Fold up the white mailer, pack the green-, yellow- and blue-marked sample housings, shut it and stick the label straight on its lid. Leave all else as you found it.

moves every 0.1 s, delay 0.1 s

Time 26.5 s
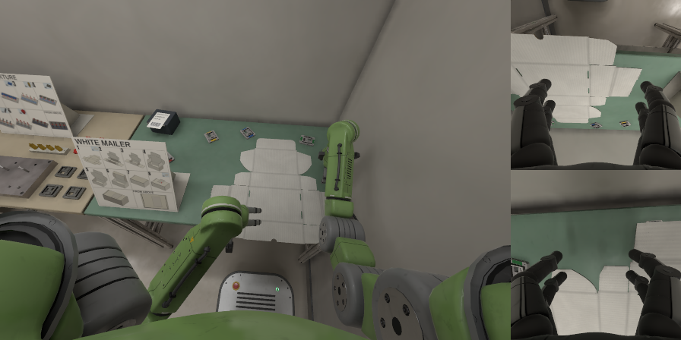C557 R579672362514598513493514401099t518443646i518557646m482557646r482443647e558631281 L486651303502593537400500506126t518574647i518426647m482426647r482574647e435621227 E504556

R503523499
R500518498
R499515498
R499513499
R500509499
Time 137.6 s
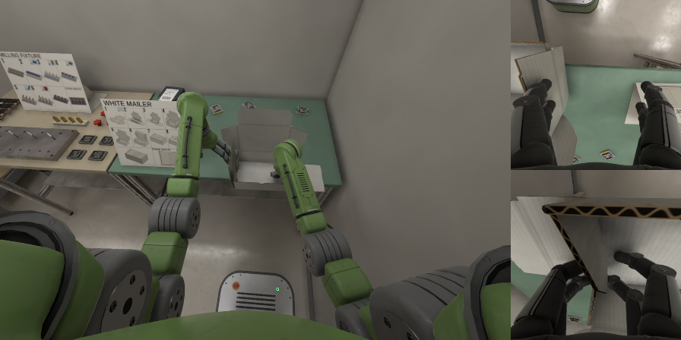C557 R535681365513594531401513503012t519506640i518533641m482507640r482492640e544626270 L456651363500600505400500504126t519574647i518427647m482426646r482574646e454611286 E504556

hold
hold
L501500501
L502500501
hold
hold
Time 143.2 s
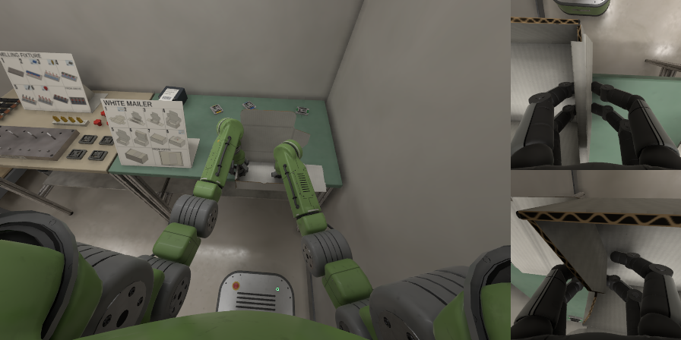C557 R536682365514594531401513504006t519506640i518528640m482507640r482492641e545626270 L479679365500600499400500505003t518498640i518478643m482478643r482498641e463618290 E504556

Lm500520493
hold
Li500521492m500522492r500474482
R501510497 L506498500501500499500t500491494i500513496m500513496r500485491
Re499501500 L508497500t500499499i500502499m500502499r500499499e502503500
L509496500t500501500i500499500m500499500r500501500
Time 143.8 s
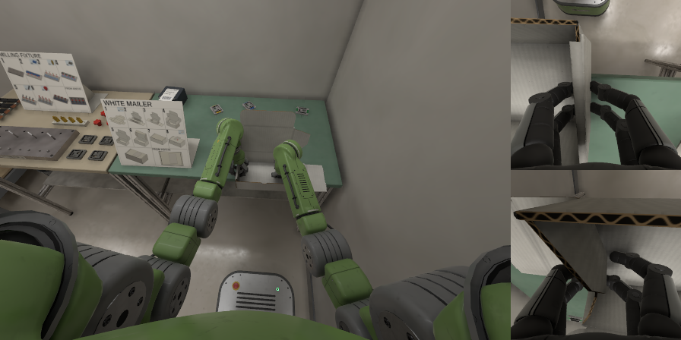C557 R536682365514594531401513503005t519506640i518527640m482507640r482492641e545626270 L479679365500600500400500504004t518497643i518477644m482477644r482497643e463619290 E504556

L509495500t500501499i500498500m500498500r500501499
L508488500500500499500t500499498i500497500m500497500r500499498
L506475500500500497500t500498497i500497500m500497500r500498497
L505464501500500495500t500509499i500491501m500491501r500508499
L503460501500500495500t500518501i500491502m500491502r500518500
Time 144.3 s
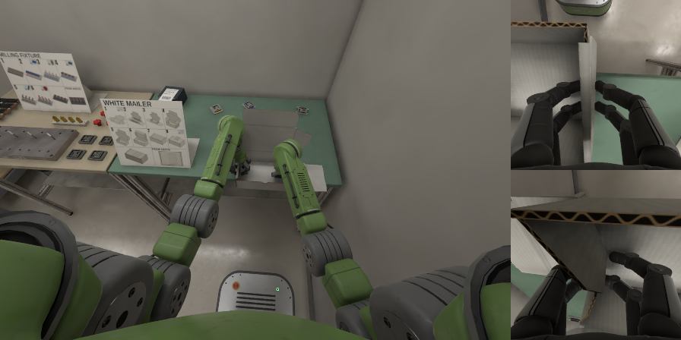C557 R536681365514594531401513503005t519506640i518527639m482507640r482492641e544626270 L481672365502600500400502504015t518505644i518474644m482474644r482505645e463615290 E504556

L502468500500500496500t500520501r500520500
L501483500t500512501i500498501m500498501r500515501
L500495500499500499500t500503501i500501501m500501501r500505502
Lt500498501i500503500m500503500r500499501
Li500504500m500504500
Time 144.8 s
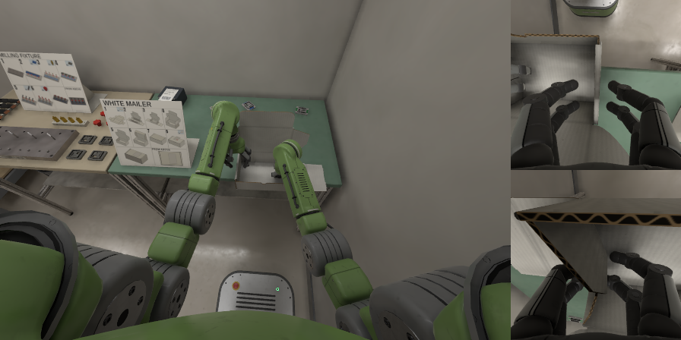C557 R535682365514594531401513504006t519506640i518527640m482507640r482492641e544626271 L482661365507600500400507504041t518524646i518467647m482467647r482525646e462611291 E504556

Li500505500m500505500r500498500
Li500505500m500505500
Li500505500m500505500
L499500500i500505500m500504500
Li500504500m500504500
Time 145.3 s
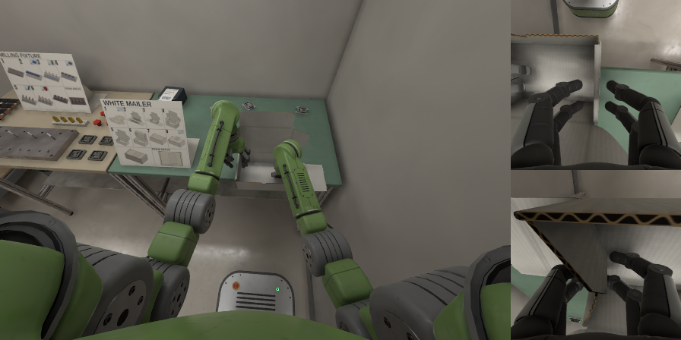C557 R535682365514594531401513504006t519506640i518527640m482507640r482492641e544626270 L482661365507600500400507504033t518523647i518474646m482474646r482523646e462611291 E504556

Li500503500m500503500
hold
L500500499500500499500t500498500i500502500r500498500
L502500499500500493500t500495500i500504500m500504500r500495500
L504500498499500486500i500504500m500504500
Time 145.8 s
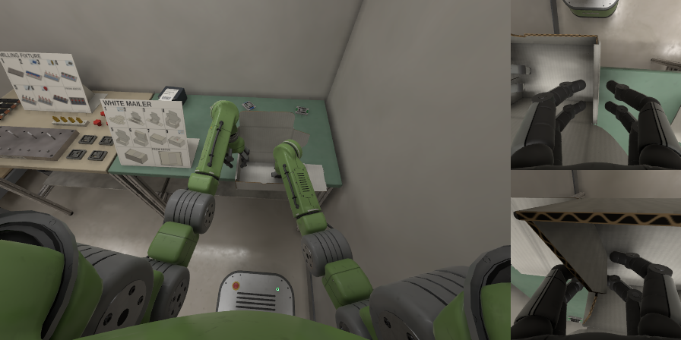C557 R535682365514594531401513504006t519506640i518527640m482507640r482492641e544626270 L481661365509600500400509505027t518521647i518478646m482477646r482522646e461612291 E504556

L505499498499499482500t500495500i500504500m500504500r500495500
L505500498499499482500t500495500i500504500m500504500r500495500
L505500498500499482500t500495500i500504500m500504500r500495500
L504501498499500482500t500495500i500504500m500504500r500495500
L503505499499500487500t500495500i500504500m500504500r500495500
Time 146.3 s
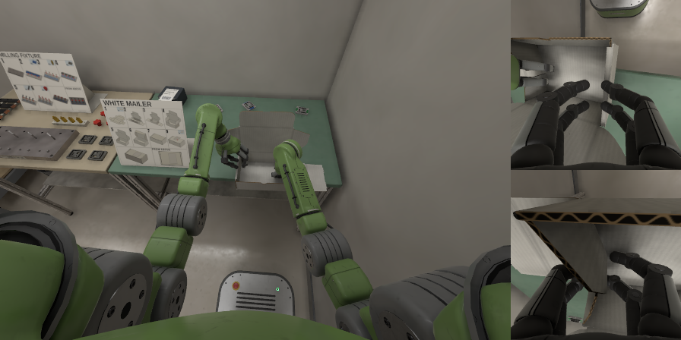C557 R536682365514594531401513504006t519506640i518527640m482507640r482492641e544626270 L485661364539592499408539503013t518513646i518484646m482483646r482514646e455614289 E504556

L501510500t500495500i500504500m500504500r500495500
L500513500t500495500i500504500m500504500r500496500
L500515499t500495500i500505500m500504500r500497501
L501517498i500505500m500504500r500500502
L500520498i500505500m500505500r500502503
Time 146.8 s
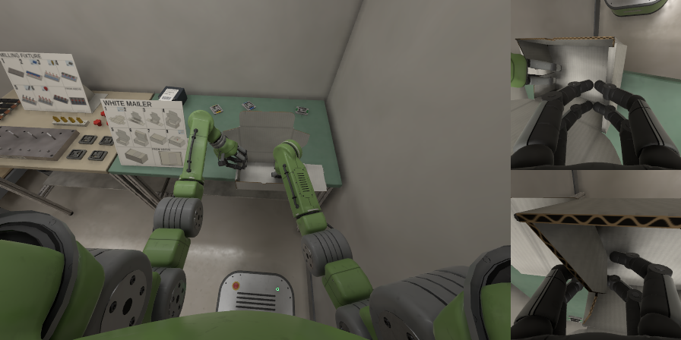C557 R536682365514594531401513504006t519506641i518527640m482507640r482492641e544626271 L485664365546589499411546503000t519503645i518489647m482487647r482500643e454616289 E504556

L500519498i500506500r500505504
L501517497i500508499m500509499
Lm500510498
Lt500496499i500518492m500519492r500497499
Ri500505501m500496498r500505498 Lt500488493i500531482m500532482r500484491
R500508498i500502500m500498499r500502499 Lt500483488i500539474m500539474r500477484
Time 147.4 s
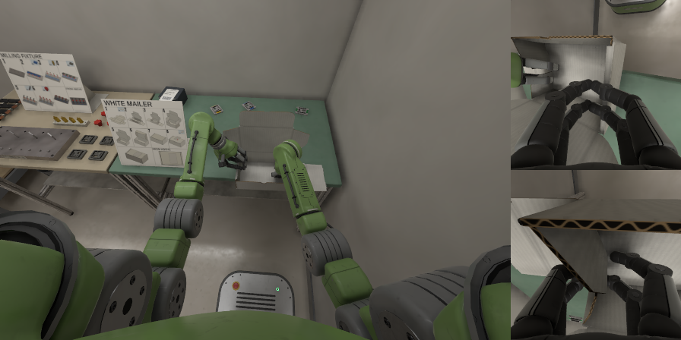C556 R536682366514594531401513504006t519506641i518528640m482507640r482492641e544626272 L485665366546589501411546503000t519498644i518489649m482487649r482495642e454616289 E504556

R501506498i500501500m500501500r500499500 Lt500483489
R501503498t500498500i500502501r500499500 Lt500482488i500541472m500543471r500476482
R501499498498500500500t500497500i500503501m500502500r500499500 L502514497
R503490499491501504500t500497500i500504501m500503500r500498500 L502507497
R505479500483502509500t500493501i500507502m500506501r500494501e503480531 L502498497498501501500
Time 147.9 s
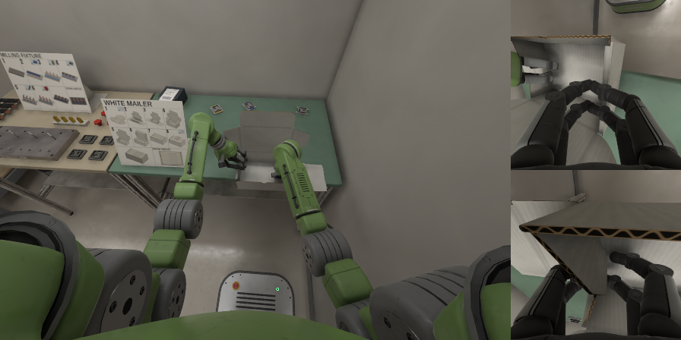C556 R536681364513595528401513503009t519503641i518529640m482509640r482489641e544624273 L485665365546589501411546503000t519497643i518489648m482486649r482494641e454616289 E504556

R508470500480501510500t500480504i500511504m500513504r500487503e505473536 L503489497499500505500e505495501
R511467498483500508500t500477505i500509505m500513505r500486504e506472532 L505481497500500510500r500475481e509494502
R512463495491500505500t500482504i500505504r500489504e504484517 L507478497502500517500e515490503
R513459493t500490502i500501503r500495503 L508481496503500523500
R519462488503500498500i500498502m500502501r500500501 L508483496503499526500
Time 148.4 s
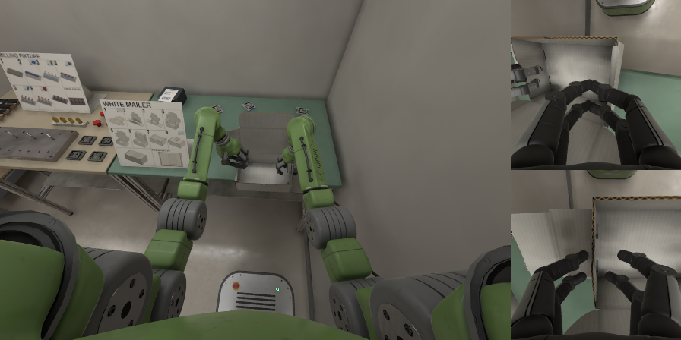C557 R540667361501600504400501503045t519479646i518540645m482523645r482474646e547616282 L487660363529596502404529504000t519497643i518489648m482488649r482496642e459614286 E504556

R524467486506500495500i500497501 L508484497503499525500
R518481489504500496500i500496500m500501501 L505490499502500517500
R508492496i500495500 L502496499501500507500
R501499499i500495500 L499500500
Rt499499500i500495500e500493500 Le500501501
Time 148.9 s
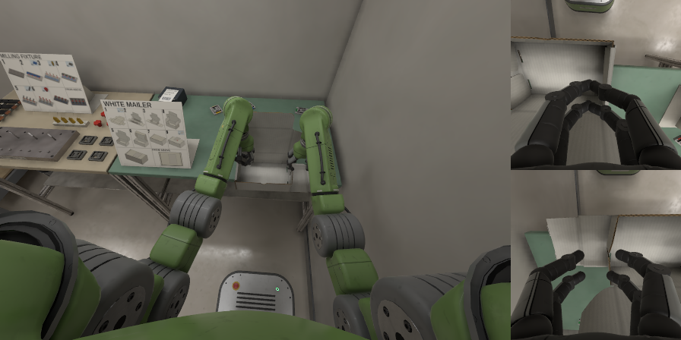C557 R547656358505599510400505503043t519476646i518535646m482525646r482475646e548615278 L488655363500600505400500503000t519497643i518489648m482488649r482496642e465610288 E504556

R499499499500500499500i500495500
Rt500499500i500495500
Ri500495500
Ri500495500
R500500499
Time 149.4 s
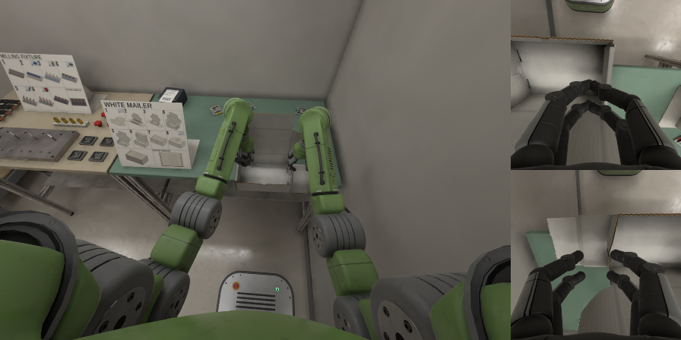C557 R547657358506599510400506503037t519475646i518528646m482525647r482475646e549614277 L488656363500600505400500503000t519497643i518489648m482488649r482496642e466611288 E504556

hold
R500501499
hold
hold
hold
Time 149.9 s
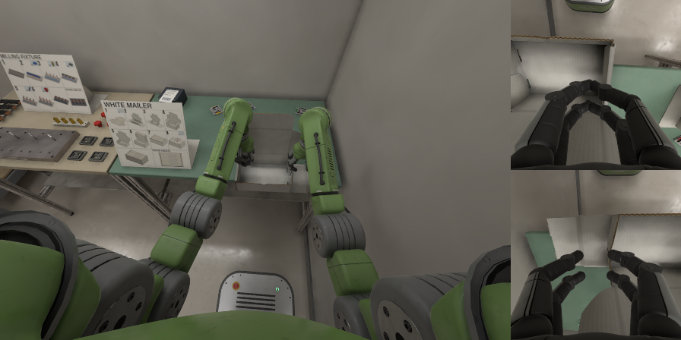C557 R547657358506599510400506503035t519475646i518525646m482525647r482475646e549615277 L488656363501600505400500503000t519497643i518489648m482488649r482496642e466611288 E504556

R517500489504500496500t500495500i500505500m500506500r500494500 L516506503499501500500t500486490i500537475m500537475r500478484
R535502478509500492500t500489500i500511500m500511500r500489500 L532514508497501500500t500507500i500514490m500515490r500502498
R545505471512499490500t500485500i500516500m500516500r500484500 L539520509497501500500t500531504i500481499m500482498r500534505
R545507471514498488500t500483500i500518500m500518500r500482500 L535524507498500500500t500543504i500467500m500467499r500542506
R535515471519496486500t500483500i500518500m500519500r500482500 L524532503499500500500t500535502i500465502r500541504
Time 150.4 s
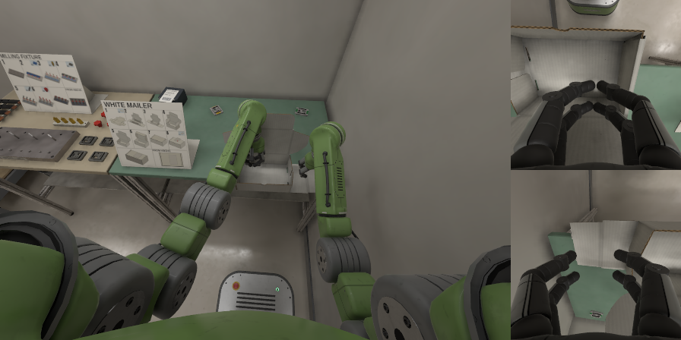C557 R564659349518595526402518504065t519459647i518540647m482540647r482460647e551625259 L501664367500600500400500504032t519525647i518477647m482476647r482521647e472610295 E504556

R524522471525493485500t500482500i500518500m500519500r500482500 L512538500t500519500i500478500r500524500
R516528471528492484500t500483500i500518500m500518500r500482500 L503538498t500506499
R510530472528491484500t500483500i500518500m500518500r500482500 L500533498
R505536471521493488500t500487501i500517500m500516500r500483500 L499525499
R502543472513495493500m500510499 L499519500
